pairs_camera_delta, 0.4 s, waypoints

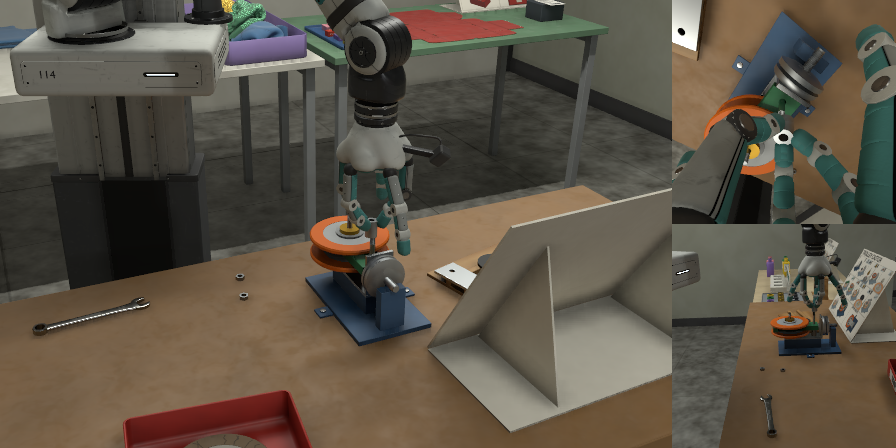R 53 -8 1152, -1 89 45, -99 4 -11, 12, tips 0 -13 147, 89 -29 145, 8 12 146, -9 13 147, -89 -29 145. Camera 664, 1 -89 -45

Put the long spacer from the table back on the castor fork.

position x=+1 y=+1 z=+2 rotation rx=+0.0 ry=+0.1 rz=-0.1 grip=-12 thumb thumb_x=+0 thumb_y=+10 thumb_z=-5 index index_x=-1 index_y=+0 index_z=+0 middle middle_x=-6 middle_y=-6 middle_z=-5 ring ring_x=+6 ring_y=-9 ring_z=-6 little little_x=+0 little_y=+0 little_z=+0
